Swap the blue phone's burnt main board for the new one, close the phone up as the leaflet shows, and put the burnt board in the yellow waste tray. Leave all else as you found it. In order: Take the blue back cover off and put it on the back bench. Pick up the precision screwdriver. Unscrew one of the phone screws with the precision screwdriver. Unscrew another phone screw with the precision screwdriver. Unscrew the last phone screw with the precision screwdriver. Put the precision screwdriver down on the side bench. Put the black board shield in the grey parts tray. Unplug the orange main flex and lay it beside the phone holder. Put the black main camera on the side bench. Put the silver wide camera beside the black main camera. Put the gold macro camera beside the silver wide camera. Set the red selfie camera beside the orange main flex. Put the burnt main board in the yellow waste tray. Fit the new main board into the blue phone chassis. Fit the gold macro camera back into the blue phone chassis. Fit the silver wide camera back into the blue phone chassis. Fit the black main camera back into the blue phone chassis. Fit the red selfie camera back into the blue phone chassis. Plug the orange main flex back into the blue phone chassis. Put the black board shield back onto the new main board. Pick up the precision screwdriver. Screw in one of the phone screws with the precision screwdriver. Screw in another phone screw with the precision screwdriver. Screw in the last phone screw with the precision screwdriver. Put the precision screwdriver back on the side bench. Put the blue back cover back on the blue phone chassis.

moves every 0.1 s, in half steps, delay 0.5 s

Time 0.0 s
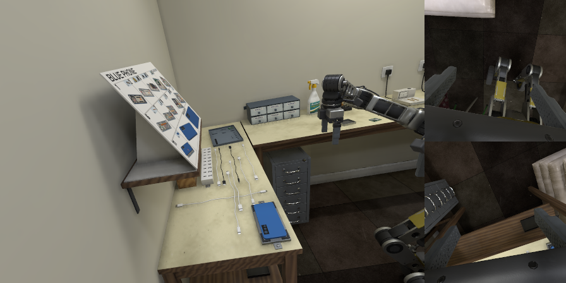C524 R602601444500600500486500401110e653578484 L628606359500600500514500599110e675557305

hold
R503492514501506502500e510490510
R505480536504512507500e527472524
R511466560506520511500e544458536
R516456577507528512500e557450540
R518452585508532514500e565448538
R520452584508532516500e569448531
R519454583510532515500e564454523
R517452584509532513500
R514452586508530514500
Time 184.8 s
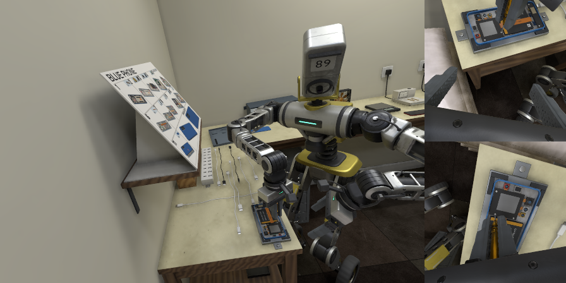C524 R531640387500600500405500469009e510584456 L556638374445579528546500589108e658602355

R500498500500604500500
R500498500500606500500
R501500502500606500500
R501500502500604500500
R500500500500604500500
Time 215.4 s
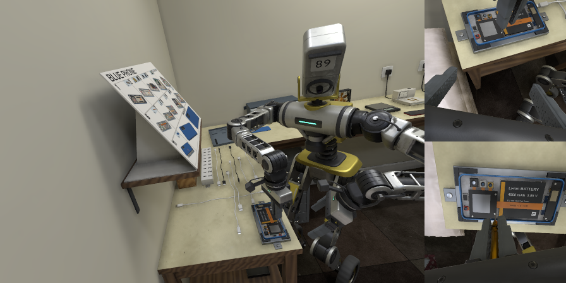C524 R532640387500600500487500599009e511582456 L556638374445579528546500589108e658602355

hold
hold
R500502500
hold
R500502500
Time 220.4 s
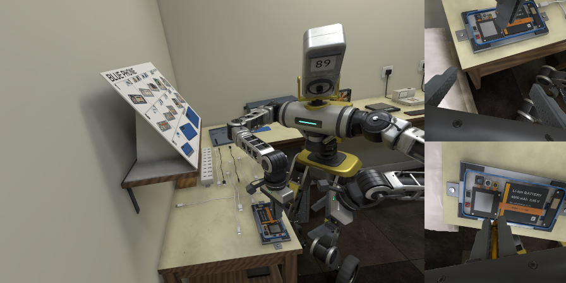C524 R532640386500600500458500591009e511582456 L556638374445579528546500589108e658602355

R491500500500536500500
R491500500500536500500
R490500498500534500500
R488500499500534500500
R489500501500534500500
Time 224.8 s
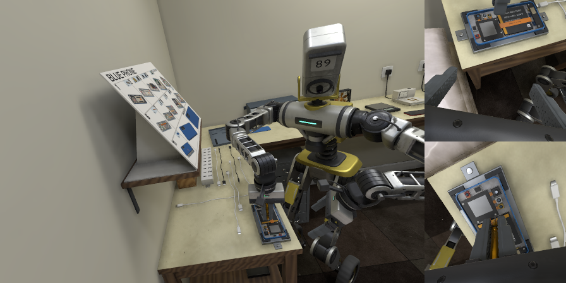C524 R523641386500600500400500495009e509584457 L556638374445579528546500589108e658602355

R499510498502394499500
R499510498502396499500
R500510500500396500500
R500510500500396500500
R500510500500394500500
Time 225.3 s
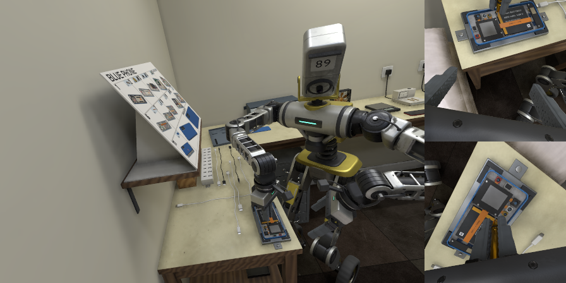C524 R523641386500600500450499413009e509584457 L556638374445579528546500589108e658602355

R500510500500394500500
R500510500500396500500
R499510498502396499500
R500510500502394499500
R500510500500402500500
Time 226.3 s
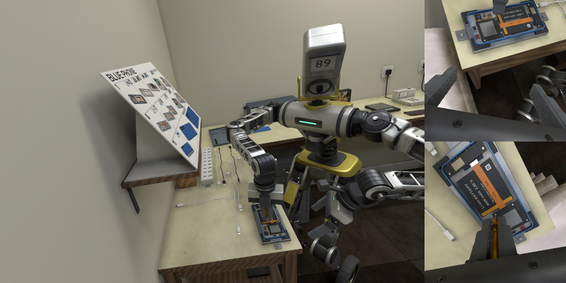C524 R523641386500600500600500493009e509585457 L556638374445579528546500589108e658602355

R500506500
R500504500
R500502500
R500500500500508500500
R500498500500544500500
R500498500500584500500
R500500500500602500500
R500500500499604498500
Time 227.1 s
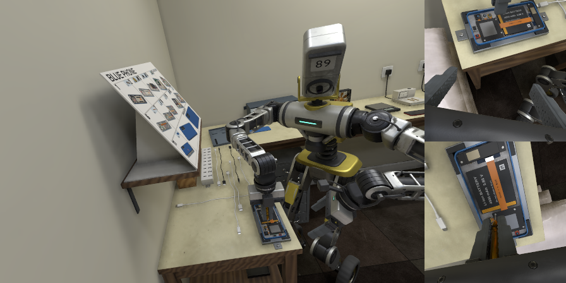C524 R523641386500600500600500497009e509585457 L556638374445579528546500589108e658602355

R501498497499606498500
R501498497500606500500
R500500500500604500500
R500502500500606500500
R500502500500606500500
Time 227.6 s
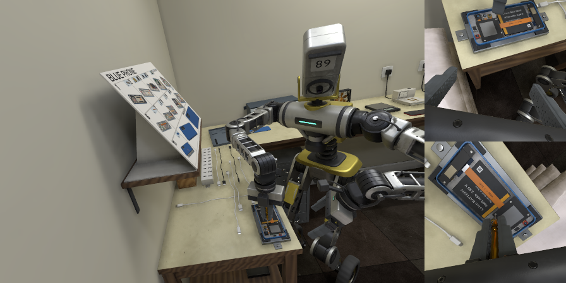C524 R523641386499600500578500438009e509585457 L556638374445579528546500589108e658602355

R500500500500604500500
R498500501500606500500
R498500501500606500500
R500500500500606500500
R500500500500606500500
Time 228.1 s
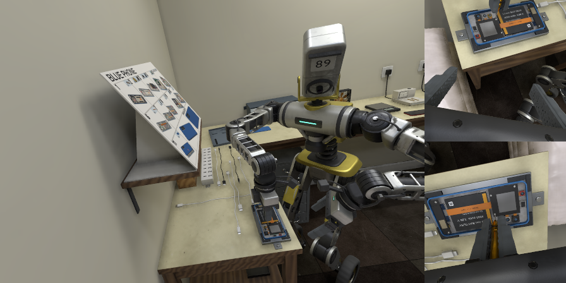C524 R523640386500600500488500401009e510584457 L556638374445579528546500589108e658602355

R500500500500604500500
R500500500500604500500
R500500500500606500500
R501500502500606500500
R501500502500606500500
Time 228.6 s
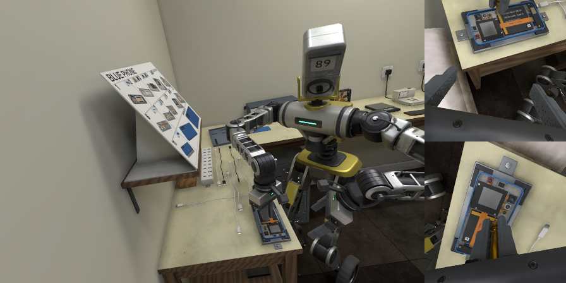C524 R523640386500600500409500458009e509584457 L556638374445579528546500589108e658602355

R500500500500606500500e500492500
R500500500500606500500
R500500500500604500500
R500500500500604500500
R500500500500606500500
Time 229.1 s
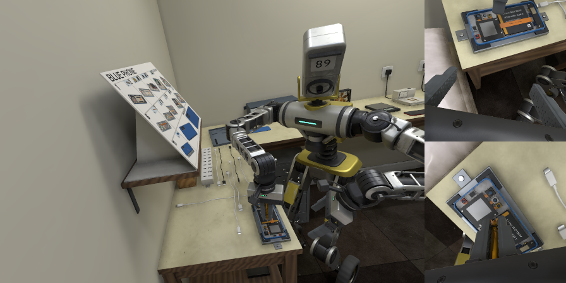C524 R523640386500600500416500554009e509583457 L556638374445579528546500589108e658602355

R500500500500606500500
R500500500500606500500
R502500499502606499500
R502500499502598499500
R500500500500560500500
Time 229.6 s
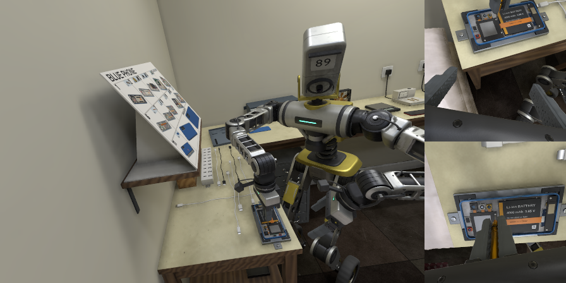C524 R523640386500600500502500600009e509582457 L556638374445579528546500589108e658601355

R498500501500520500500
hold
R500500500500500500500
hold
hold
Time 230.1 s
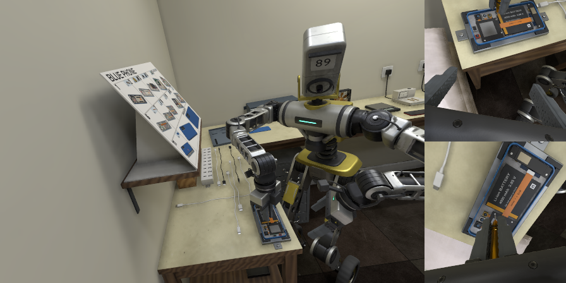C524 R524640386500600500582500557009e510581457 L556638374445579528546500589108e658601355

hold
R500502500
R500504500
R500506500500492500500
R500504500500456500500
R500504500500416500500
R500506500500398500500
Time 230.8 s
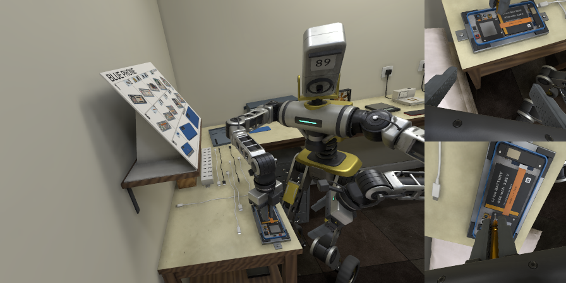C524 R524641386500600500584500554009e510581457 L556638374445579528546500589108e658601355

R501506502500394500500
R500504500500394500500
R500504500500392500500
R500506500500392500500
R500506500500394500500
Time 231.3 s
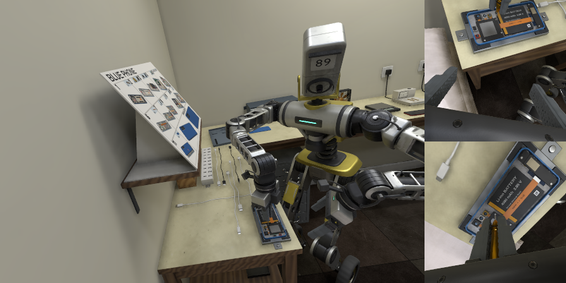C524 R524641386500600500545500589009e510582457 L556638374445579528546500589108e658601355

R500506500500394500500
R500506500500394500500
R500506500500394500500
R500506500500392500500
R500506500500392500500
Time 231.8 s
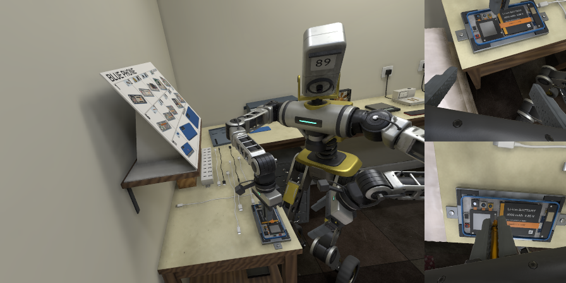C524 R523641386500600500448500586009e509583457 L556638374445579528546500589108e658601355

R500506500500394500500
R500506500500394500500
R500506500500394500500
R500506500500394500500
R500506500500392500500
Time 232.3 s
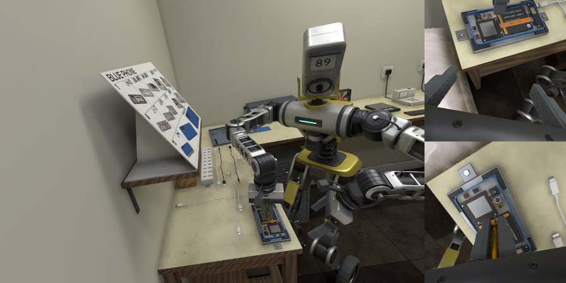C524 R523641386500600500400500501009e509583457 L556638374445579528546500589108e658601355

R500506500500392500500
R500506500500394500500
R500506500502394499500
R502506499502392499500
R500506500500392500500
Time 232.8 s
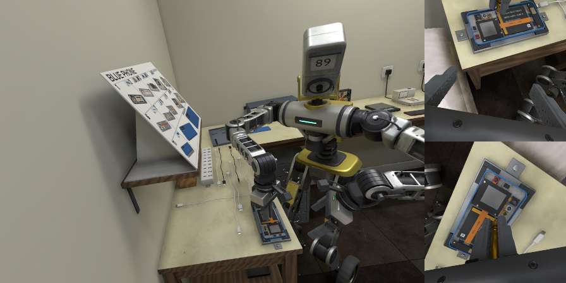C524 R523641386500600500446500416009e509584457 L556638374445579528546500589108e658601355

R500506500500394500500
R500506500500394500500
R500506500500394500500
R500506500500394500500
R500506500500400500500
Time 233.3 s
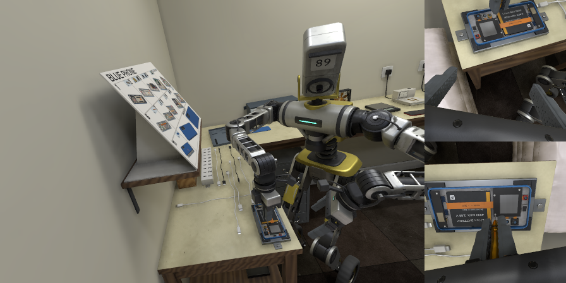C524 R523641386500600500543500410009e509584457 L556638374445579528546500589108e658601355

R500506500500438500500
R500506500500478500500
hold
hold
R500504500
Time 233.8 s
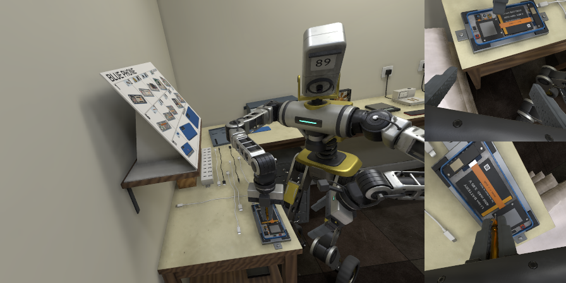C524 R523641386500600499599500487009e509585457 L556638374445579528546500589108e658601355

R503500501
hold
R500498500500508500500
R500496500502544499500
R500498500502584499500
R502500499500602500500
R499500498500604500500
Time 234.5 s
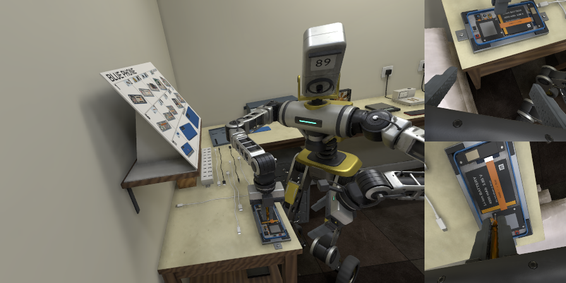C524 R524641386500600499600500496009e509585457 L556638374445579528546500589108e658601355

R499498498500604500500
R500500500500606500500
R501500502500606500500
R500500500500606500500
R500500500500604500500
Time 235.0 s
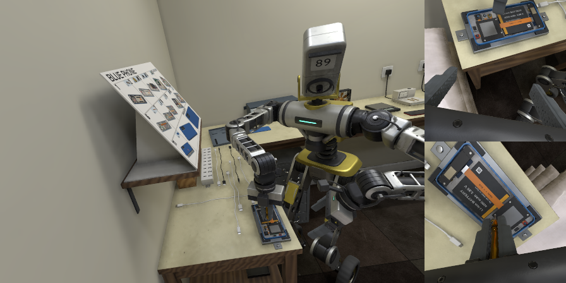C524 R524640386500600500578500437009e509584457 L556638374445579528546500589108e658601355

R500500500500604500500
R498500501500606500500
R498500501500606500500
R500500500500606500500
R500500500500606500500
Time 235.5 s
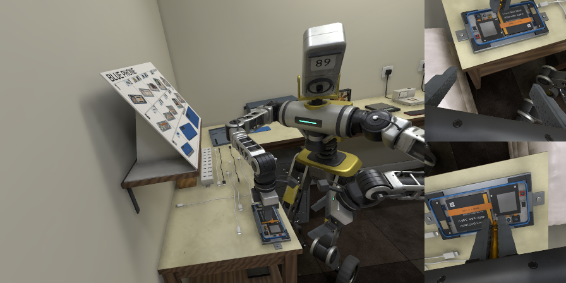C524 R524640386500600500488500401009e509584457 L556638374445579528546500589108e658601355

R500500500500604500500
R500502500500604500500
R500500500500606500500
R502500499500606500500
R502500499500606500500
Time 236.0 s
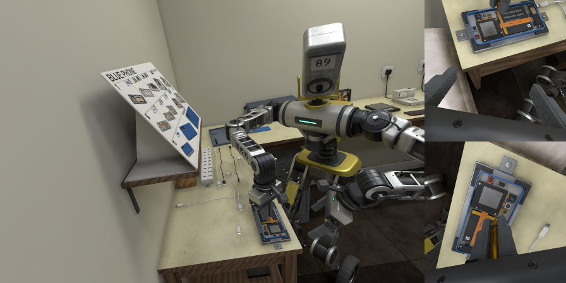C524 R523640386500600500409500458009e509583457 L556638374445579528546500589108e658601355

R502500499500606500500
R500498500500604500500
R500500500500604500500e502490499
R498500501500606500500
R500500500500606500500
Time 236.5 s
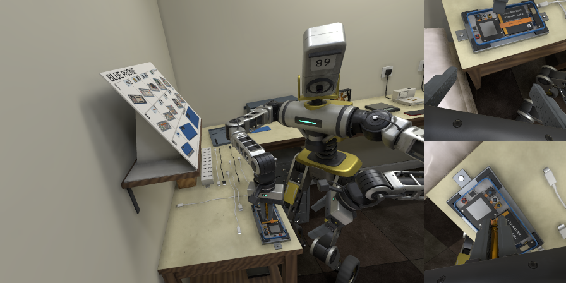C524 R524640386500600500416500555009e509583457 L556638374445579528546500589108e658601355

R500500500502606499500
R500500500500604500500
R500500500500604500500
R498500501500598500500
R500500500500562500500
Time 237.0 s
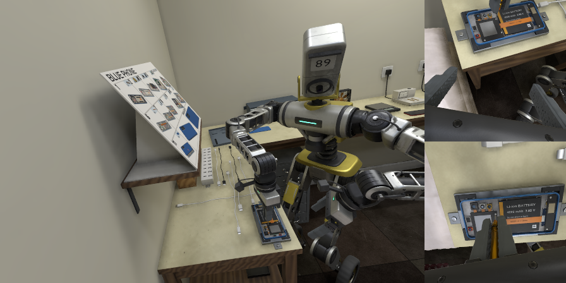C524 R524640386500600500502500600009e509581457 L556638374445579528546500589108e658601355

hold
hold
hold
hold
R500502500
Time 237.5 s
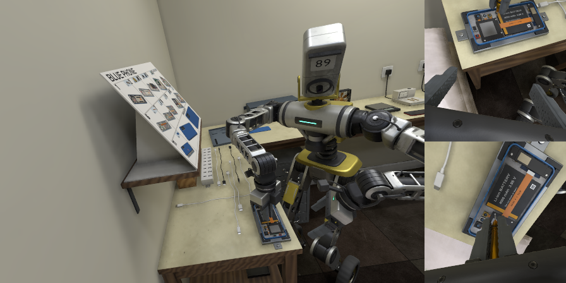C524 R524640386500600500582500557009e510580457 L556638374445579528546500589108e658601355

R500504500
R500506500500494500500
R500504500500456500500
R500504500500416500500
R500504500500398500500
R500504500500394500500
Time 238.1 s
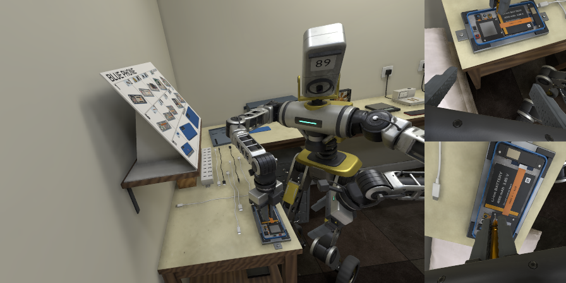C524 R524641386500600500584500554009e510580457 L556638374445579528546500589108e658601355

R500506500500392500500
R500506500500392500500
R500506500500394500500
R500506500500394500500
R500506500500392500500
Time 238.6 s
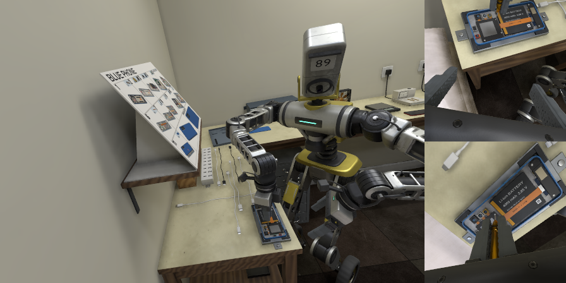C524 R524641386500600500527500596009e510581457 L556638374445579528546500589108e658601355

R502506499500392500500
R502506499502394499500
R502506499502394499500
R502506499499392498500
R500506500499392498500
